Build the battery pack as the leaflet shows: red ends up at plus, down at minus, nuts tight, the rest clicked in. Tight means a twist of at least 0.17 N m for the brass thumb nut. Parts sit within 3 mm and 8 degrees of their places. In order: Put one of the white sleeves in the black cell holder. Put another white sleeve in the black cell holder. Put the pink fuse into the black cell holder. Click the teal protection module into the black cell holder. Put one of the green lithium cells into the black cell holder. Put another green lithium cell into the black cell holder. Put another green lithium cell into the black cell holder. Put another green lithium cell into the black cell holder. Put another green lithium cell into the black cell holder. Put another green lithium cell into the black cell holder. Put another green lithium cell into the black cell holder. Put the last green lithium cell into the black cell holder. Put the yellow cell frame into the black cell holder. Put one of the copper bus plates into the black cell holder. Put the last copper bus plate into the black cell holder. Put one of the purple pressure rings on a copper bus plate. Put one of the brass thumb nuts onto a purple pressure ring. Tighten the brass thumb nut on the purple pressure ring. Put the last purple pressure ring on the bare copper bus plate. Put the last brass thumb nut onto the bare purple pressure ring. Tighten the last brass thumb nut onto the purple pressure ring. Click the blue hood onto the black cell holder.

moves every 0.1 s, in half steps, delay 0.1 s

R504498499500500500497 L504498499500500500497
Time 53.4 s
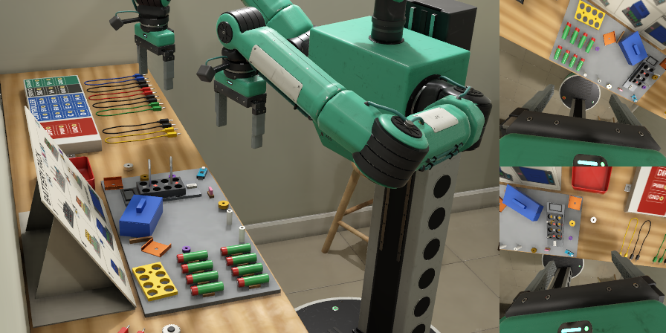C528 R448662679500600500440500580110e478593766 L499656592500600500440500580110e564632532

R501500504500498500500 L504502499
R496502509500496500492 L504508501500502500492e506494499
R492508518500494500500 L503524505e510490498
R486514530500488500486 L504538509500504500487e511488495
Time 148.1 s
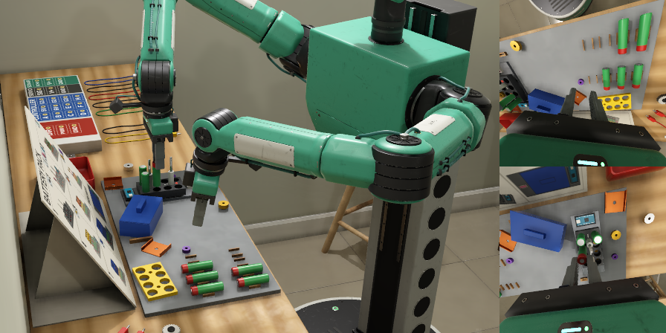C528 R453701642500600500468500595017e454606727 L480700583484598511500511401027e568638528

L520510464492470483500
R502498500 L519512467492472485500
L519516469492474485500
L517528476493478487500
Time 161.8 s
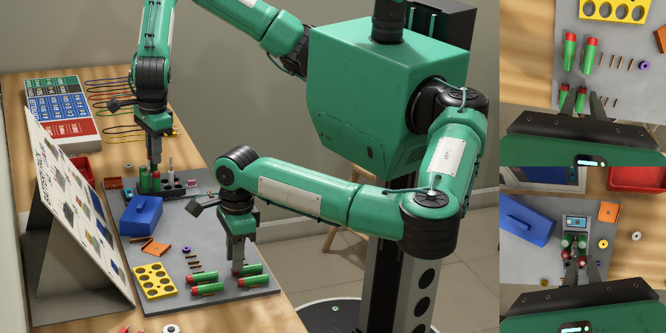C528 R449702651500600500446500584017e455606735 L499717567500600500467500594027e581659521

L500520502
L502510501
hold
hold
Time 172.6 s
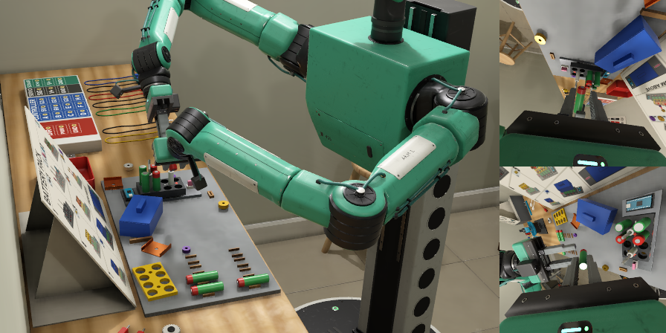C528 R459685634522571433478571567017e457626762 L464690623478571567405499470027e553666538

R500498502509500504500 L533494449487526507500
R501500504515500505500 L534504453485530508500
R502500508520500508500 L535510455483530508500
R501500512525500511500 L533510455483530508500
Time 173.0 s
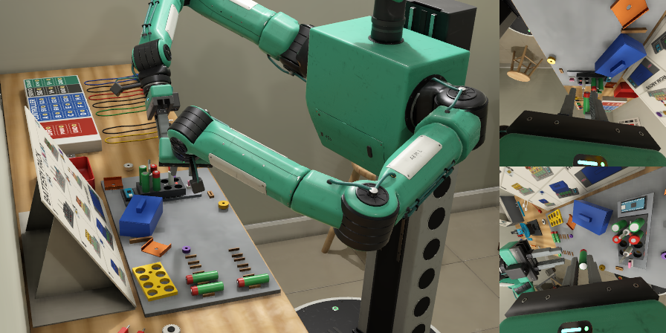C528 R459685635520577440476564573017e457622759 L470689613487576563401493489027e557664534

R501500512529500512500 L533510457483530508500e514486489
R499502513533500511500e504440446 L533512457483530508500
R499502513535500510500 L535512457483530506500
R499500513533500511500 L535510457483530506500
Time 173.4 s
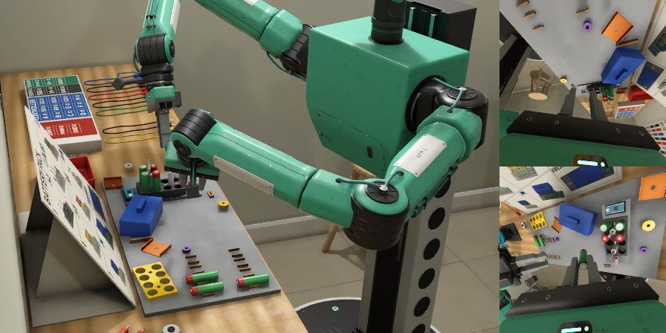C528 R458686638514590458472544585017e458612752 L477692604495583555402486512027e561662532

R499498515534498513500 L533508457483530508500
R498496517534498513500 L531508456483530508500
R499496515533500511500e501472444 L530510454483530508500
R501500512531500509500e492492448 L531512456483530508500
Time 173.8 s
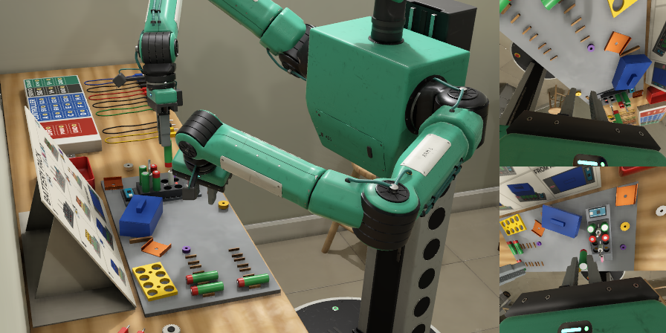C528 R457686641506598482468519593017e460600740 L483694594502589545408484535027e564660529

R498514511527500508500e483508455 L528514454483530508500
R498526509520500508500e481518461 L528512454485530506500
R501542506512500506500e481522470 L528512454483530506500
R505548503 L528512454483530508500
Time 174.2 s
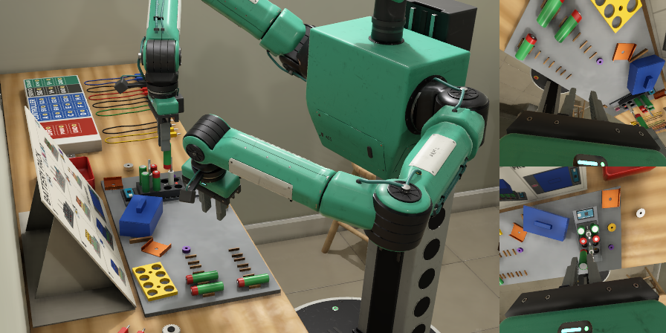C528 R456690643500600499468501595017e457601731 L489697584506594534419484557027e569659527

R505546503 L528510454483530508500
R502538501 L530510454483530508500
R502526500 L528510454483530508500
R502516501 L528512454483530508500
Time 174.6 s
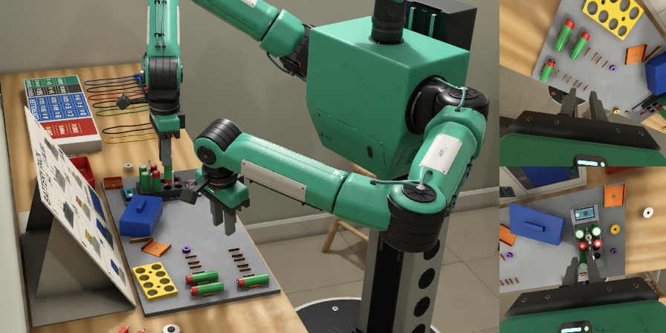C528 R457700643500600500468500595017e455604728 L494700574505598521435488575027e574657524

R502506501 L526512455483530508500
L526510453483530508500
L527508457485528508500
L524512464487526505500
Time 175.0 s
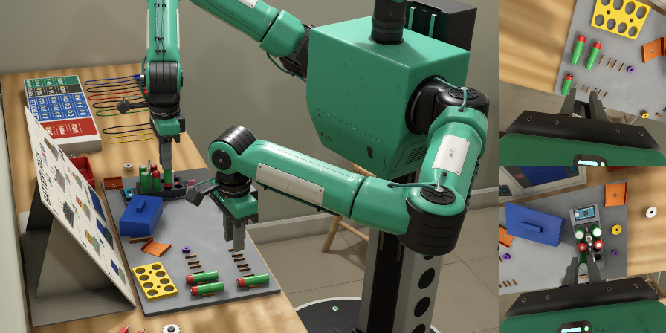C528 R457701643500600500468500595017e454605727 L500703564503600508454494589027e581657521

L517524469489520505500
L511538477491516504500
L506546488
L502550500
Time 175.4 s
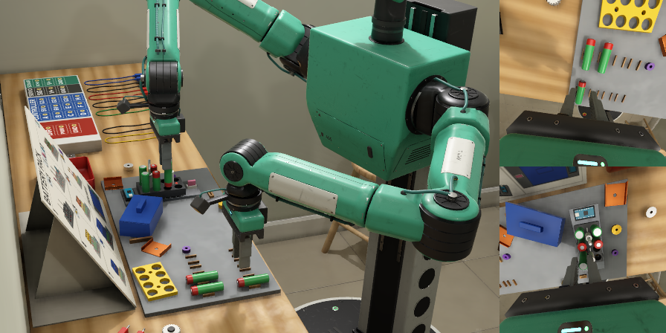C528 R457701643500600500468500595017e454605727 L503709558500600501467499594027e587658519

L500550502
L502546501
L502534501
L502522501
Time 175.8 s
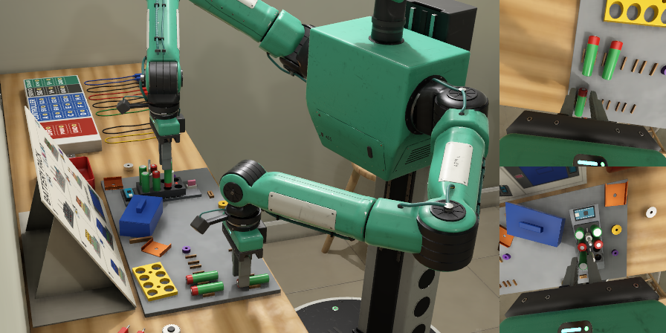C528 R457701643500600500468500595017e454605727 L503720558500600501467500594027e588663519

hold
L502502501
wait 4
R500500502
hold
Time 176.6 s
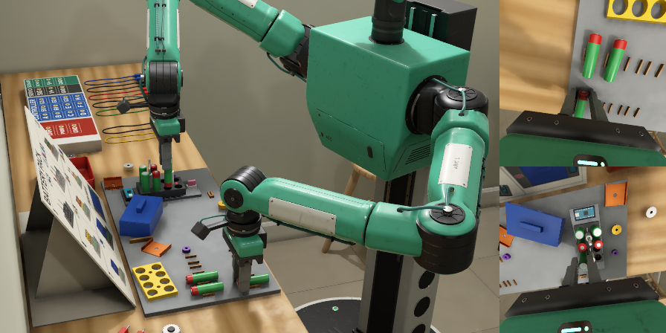C528 R457701643500600500468500595017e454605727 L503722558500600500467500594027e588664519

L500498500
R500498502
hold
L502498501
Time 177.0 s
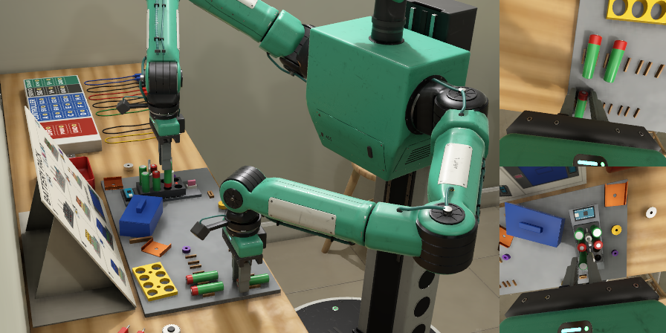C528 R456701644500600500468500595017e454605727 L503722558500600500467500594027e588664519

hold
R500500502
hold
R500502502
R502502500
R502504500
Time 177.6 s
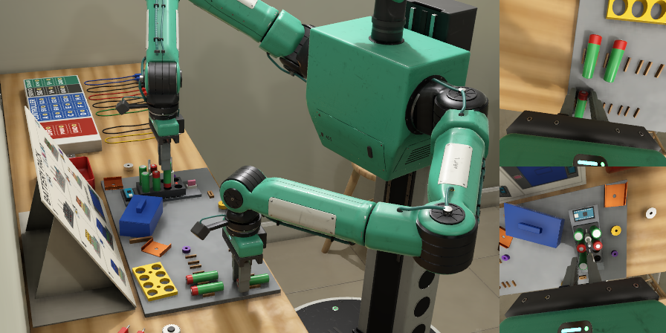C528 R456702644500600500468500595017e454605727 L503722558500600500467500594027e588664519

R502504500
R500504502
R500506502
R500510502
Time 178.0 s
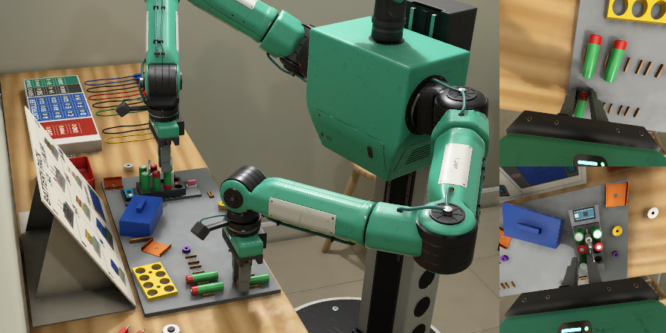C528 R456703644500600500468500595017e454605727 L503722558500600500467500594027e588664519

R502510501
R502508501
R502506501
R500506502
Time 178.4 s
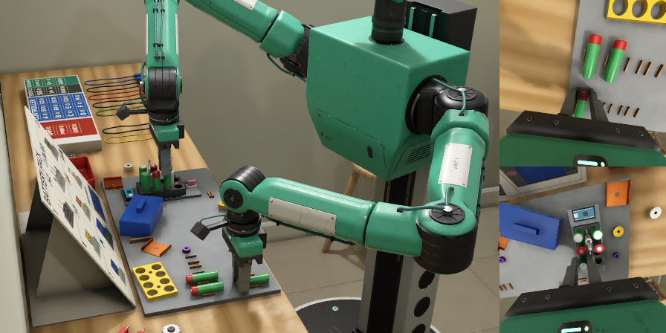C528 R456705644500600500468500595017e453606726 L503722558500600500467500594027e588664519

R502506501
R502506501
R502504500
R502502500
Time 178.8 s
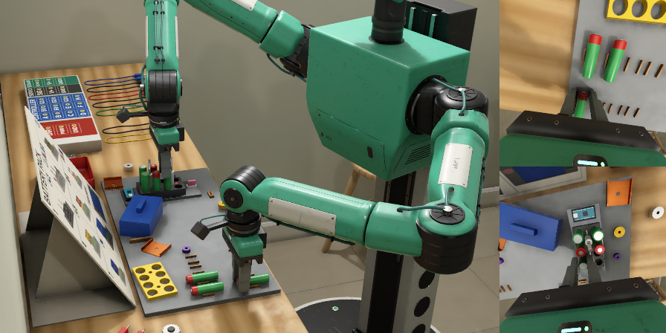C528 R456707644500600500468500595017e453607726 L503722558500600500467500594027e588664519

hold
R502504500
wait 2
R502500500500500500514 L502498501500502500497
R502498500500500500506 L502498501500502500473
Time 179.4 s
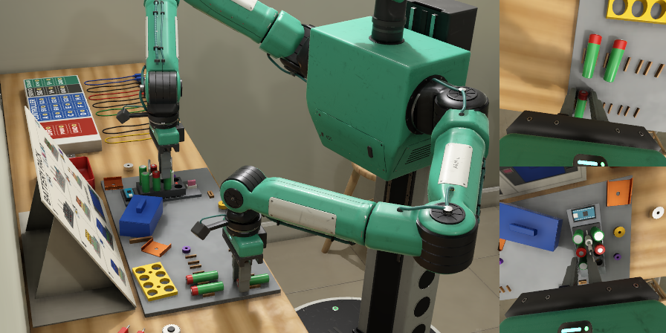C528 R456707644500600500468500595017e453607725 L503722558500600500467500594027e588664519

hold
L502498501
hold
R502498501
hold
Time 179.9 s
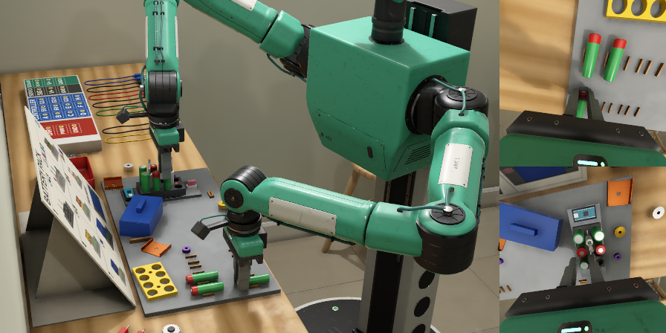C528 R456707643500600500468500595023e453607725 L503722558500600500468500595017e588664519

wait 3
L500498502
hold
hold
R502494501 L502492501e494490501
R502488500 L502482501
R502482500e501502504 L502466501
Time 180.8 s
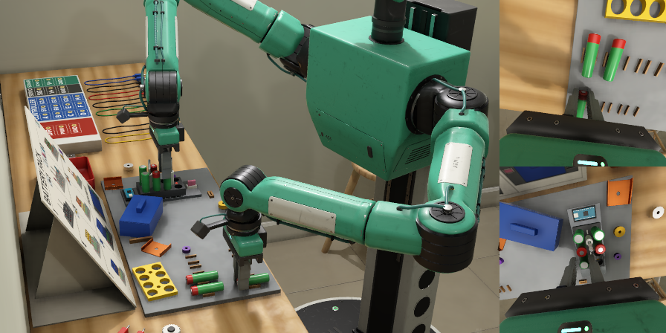C528 R456706643500600500468500595023e453606725 L503721558500600500468500595017e588664519

R502478501 L501454504500498500500
R501470504 L494448518503490497500
R500464502 L487454532509482496500
R500460502 L481468543513476493500
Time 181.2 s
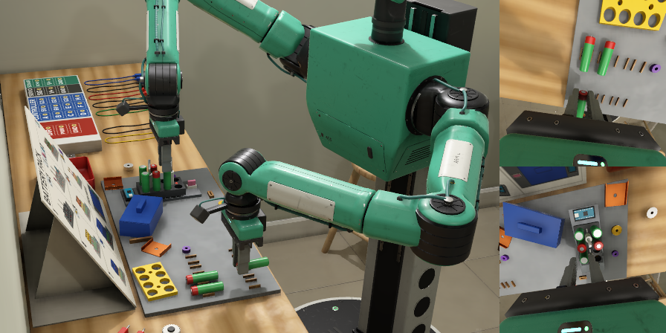C528 R456701643500600500468500595023e454605727 L502712561501600502463498593017e586660519

R502460500498500499500 L476482549515472492500
R502462500493500497500 L475488553517470492500
R502468500491500496504 L473488553517470492500
R503472497487500495500 L473488553517470492500
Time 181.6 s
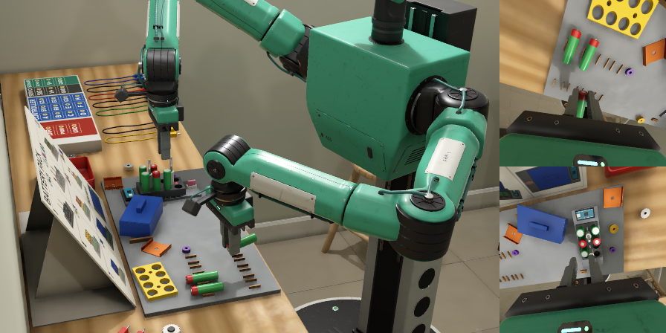C528 R456693643501600497468503595023e456603731 L497708571505599514444491582017e578660522

R503478495483500496500 L473486551515470494500
R503484497480500494500 L473488551515470494500
R504486499478500493500 L473490551517470492500e471506515
R502488500478500493500 L475490551517470492500
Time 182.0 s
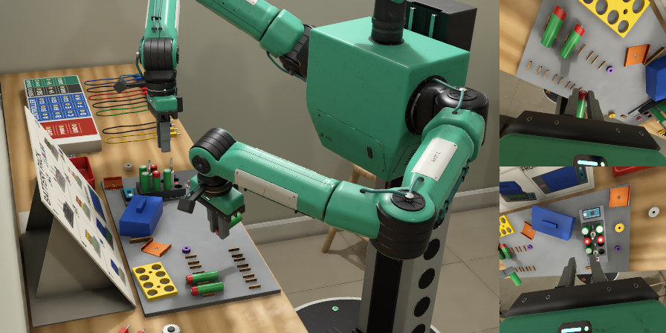C528 R456689642505599484468517593027e456605739 L491706582506596527427486567017e571662526

R501488498478500493500 L475486551517470492500
R503486497478500493500 L475486551517470494500
R505484497478500493500 L473486553517470494500
R505486497478500493500 L473486553515470492500
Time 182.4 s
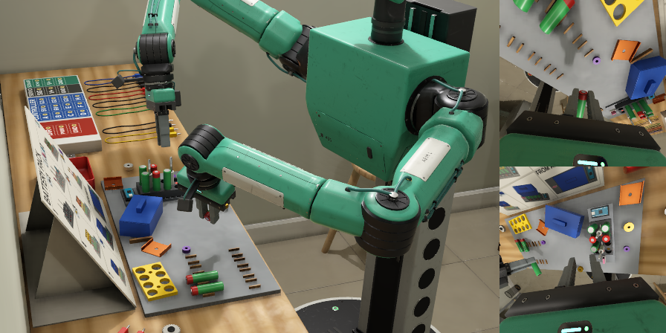C528 R456687642510594468470534589027e456612749 L485703593504592539413484547017e565663529

R503486495478500493504 L471486552515470492500
R503486497480502492500 L470486548517470494500
R503486497480502492500 L472484548517472494500
R505486497478500493500 L472484548517472494500
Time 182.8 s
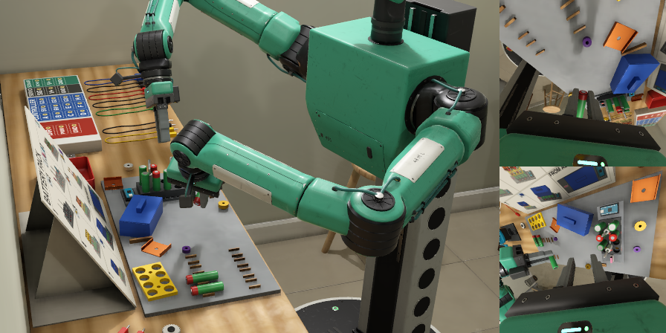C528 R457684641515587454473549583031e457618757 L478701604499587550404485525017e560666532

R505488497480500492500 L472486548517470492500
R506488499480500494500 L472486546517470492500
R505486497482500494503 L472484546515470494500
R505488497485500495500e503512514 L474482545515470494500
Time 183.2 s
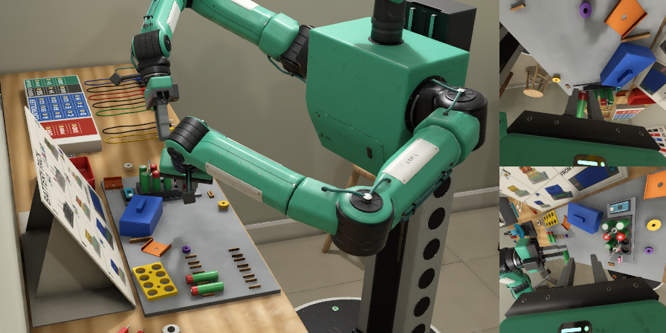C528 R457682641519578441475562574031e459625764 L471698614493580559401490502017e556668536

R503492497489500496496e502502508 L474484547517470494500
R503494497491500498500 L475486543515472494500
R501494498491500498500 L478490538513476495500
R501494498493500497500 L481492531511480495500
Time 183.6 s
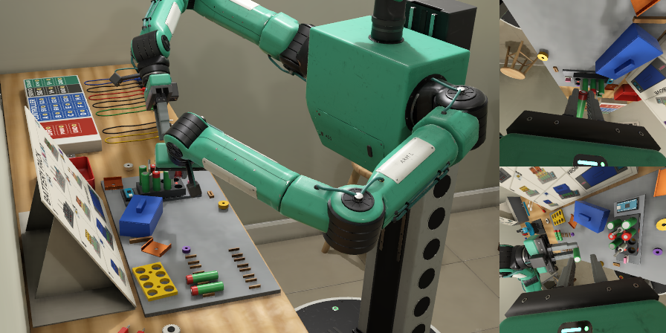C528 R457681640521573435477569569030e459627767 L465695624483574565402496480017e553669539

R503496497 L485494524509484496500
R507500494498500500500 L491496516505488497500
R508506490498500500503 L496496509504494499500
R510516483e491486478 L499496504
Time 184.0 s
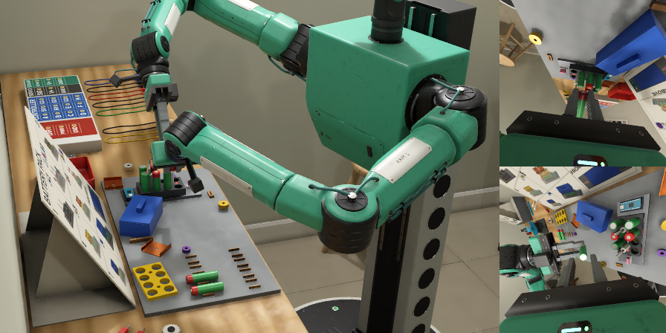C528 R458681639522571433478571567031e459628768 L462695629479571567405500469017e551670541

R512522479500500500494e490474467
R510518481e491478469
R507512486e491490479
hold
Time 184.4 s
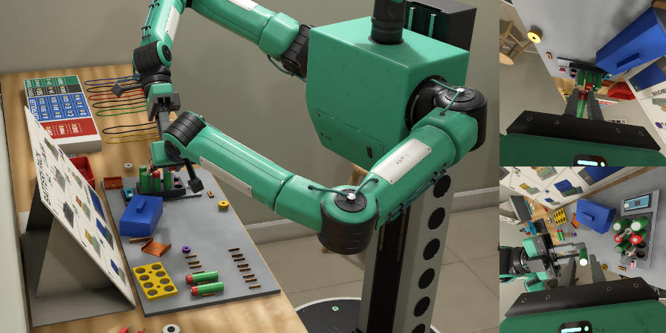C528 R459685635522571433478571567027e458624763 L461694629478571567405500469017e550671541

hold
hold
R504498499500500500473
hold
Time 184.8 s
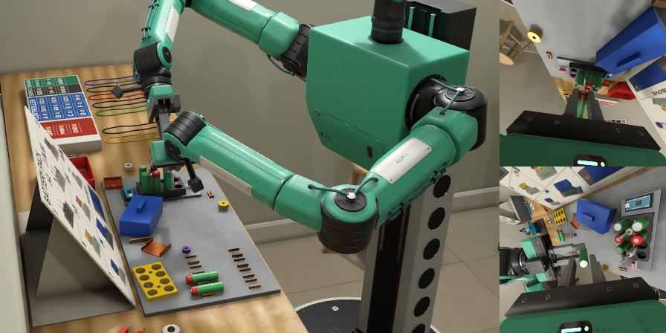C528 R459685635522571433478571567019e457624762 L461694629478571567405500469017e550671541

hold
L502498501
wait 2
L502498501500500500514
L502498501500500500510
hold
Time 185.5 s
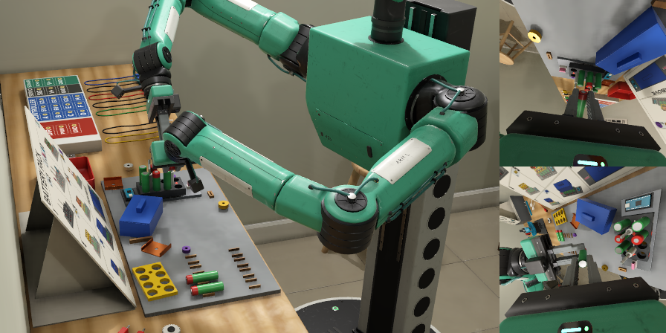C528 R459685635522571433478571567017e457624762 L461694629478571568405500469025e550671541

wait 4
L504498499
hold
L503498497
hold
L504498499
hold
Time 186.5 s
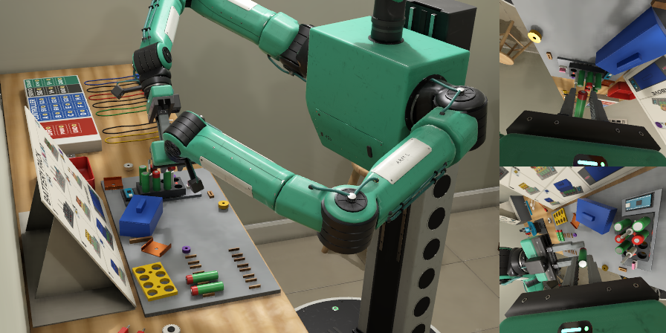C528 R459685635522570433478571567017e457624762 L462694629478571567405500469027e550671541

hold
L505492495
L508486490
L512476479
L515470466500496500500
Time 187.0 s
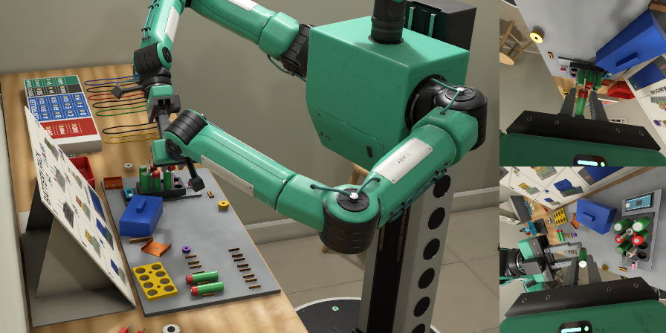C528 R459685635522570433478571567017e457624762 L462693627478571567405500469027e551670540

R502496501502500501500 L518472455497488495500
R503496503506502501500 L523478447493482489500
R501496504511502502500 L522490452493476487500
R501496506513504503500 L519504457492472485500
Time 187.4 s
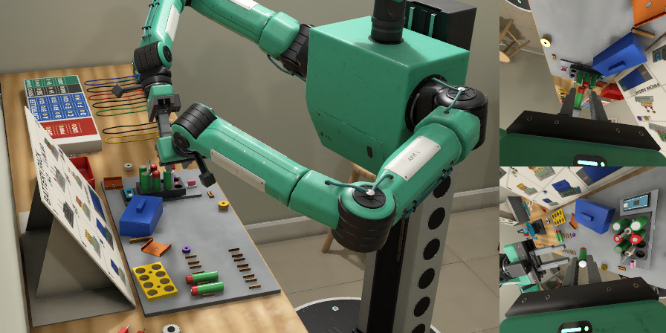C528 R459685635521573435478569569017e458623762 L466687617475574563409504460027e556666535

R500494508520506506500 L519512459492470485500e524472480
R499494513526508506500 L519510457492468485500
R499492513530508505500 L519510459492468483500
R499492515530508507500 L517512457492470483500
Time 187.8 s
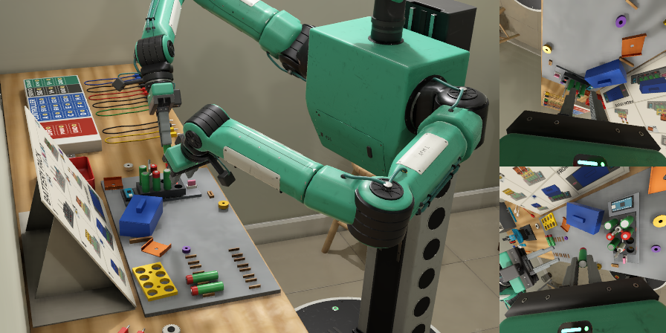C528 R458684638516583446480556580017e459615758 L469690609471580552421511440027e562660530

R500492516532508507500 L517512459492470483500
R500490518532510507500 L520512461492470485500
R500488516532510507500 L520510461492470485500
R497488515533510509500 L522510460492470483500
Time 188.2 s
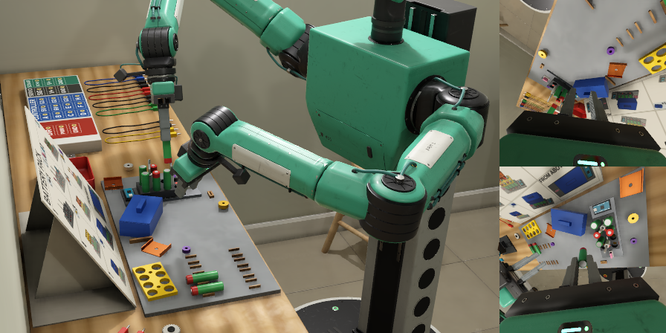C528 R458683641509594466483535592017e461603749 L472693600470586541438515423027e567655528

R498488517533510509500e504466448 L520510461492470483500
R500488518532508507500e496486456 L520510461492470483500
R497490523532508505500e492496465 L519510459492470483500
R495494530528508506500e492502475 L519512459491472486500
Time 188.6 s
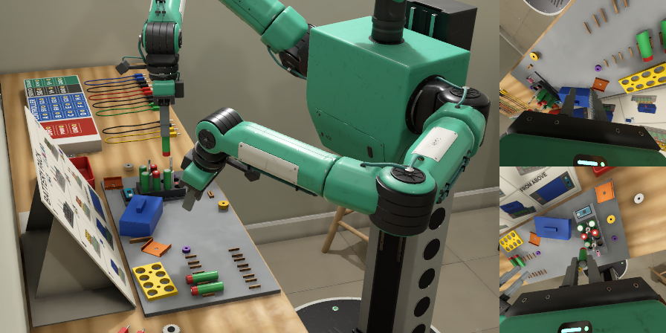C528 R457681645502599489489511599017e463595740 L476695591473592530459517410027e570651526

R492510535517506504500e491512496 L521512456491470486500
R490526535 L521510458492470483500
R496542526 L522510460492470483500
R502548510 L520508462492470483500
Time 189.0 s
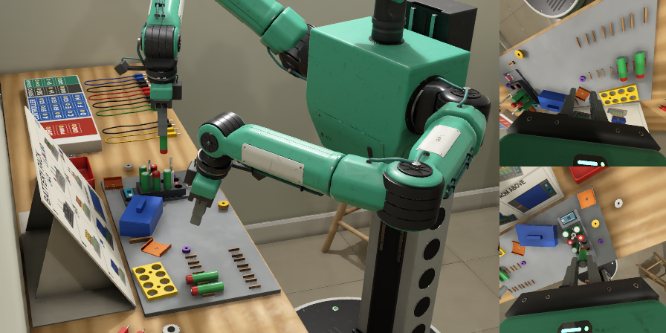C528 R455684652500600500492500600017e462597739 L480698582479596519482515403027e572648525

R504554499 L522510460492470483500
R503552495 L519512459492470485500
R502546500 L522512460492470485500
R500536502 L524510462492470483500
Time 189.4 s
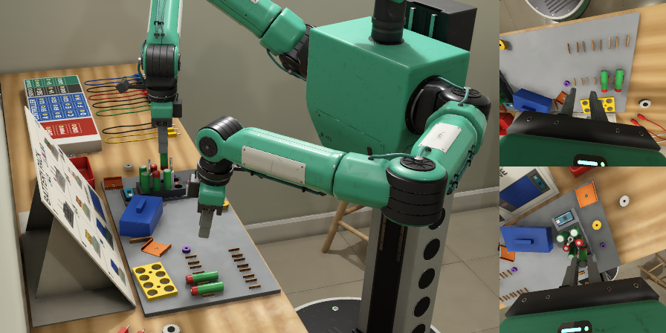C528 R455696652500600500492500600017e459600736 L484701573487599509506510401027e573645524

R502526501 L522510464490472484500
R502516501 L521516466492474485500
R502508501 L518528471493478489500e498500500
Re495506495 L515538478496482491500
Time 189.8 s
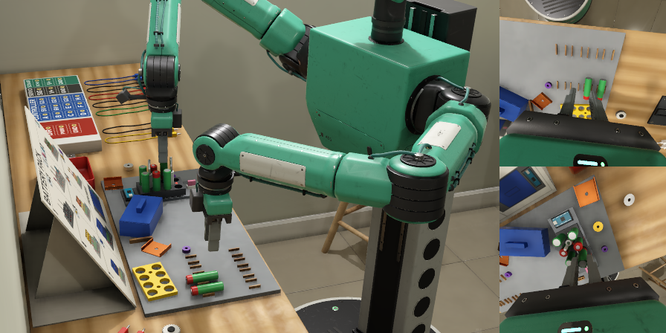C528 R455701652500600500492500600017e457602734 L488704565497600502527503404027e574644524

L510546489497490495500
L508554498
L504552501
L502546501
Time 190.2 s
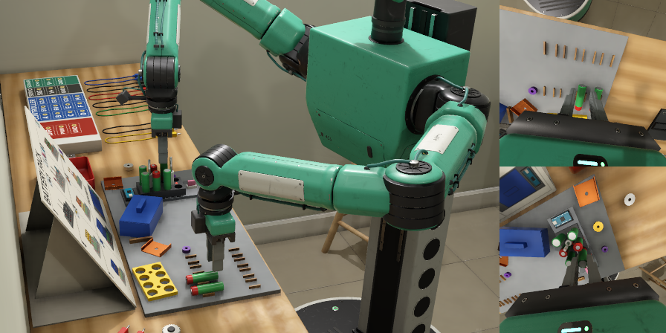C528 R455702652500600500492500600017e457602735 L490715563500600500533500405027e574647524

L500532502
L500520502
L500508500
hold
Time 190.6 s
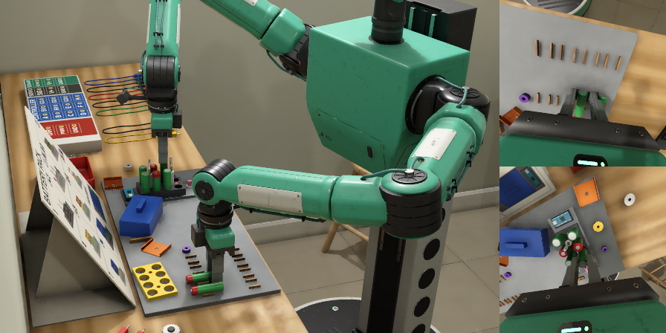C528 R455702652500600500492500600017e457602735 L490722564500600500533500405027e573651524

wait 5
R502500501
R504502501
R504504501
R502504501
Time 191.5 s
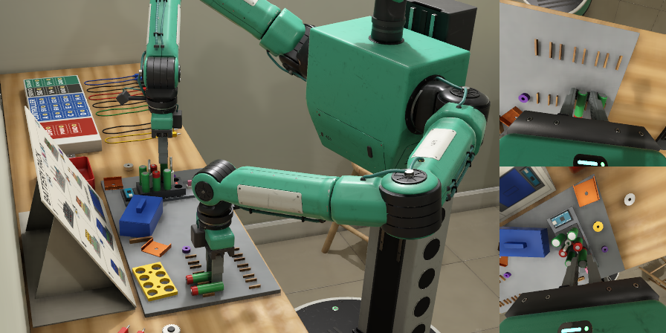C528 R455702652500600500492500600017e457602734 L489722563500600500532500405027e573652524

R502504501
R502504500
R502504500
R500506500
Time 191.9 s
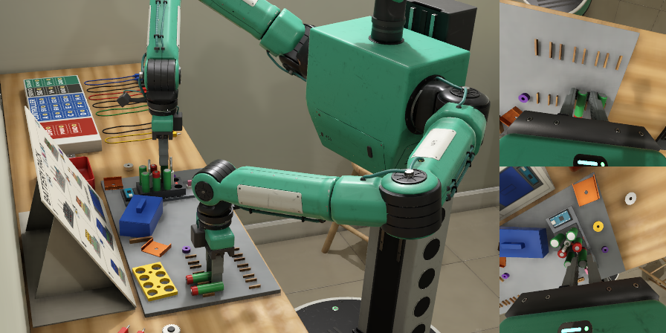C528 R455703652500600500492500600017e456603734 L489722563500600500532500405027e573652524

R500508500
R502510501
R502510501
R502508500
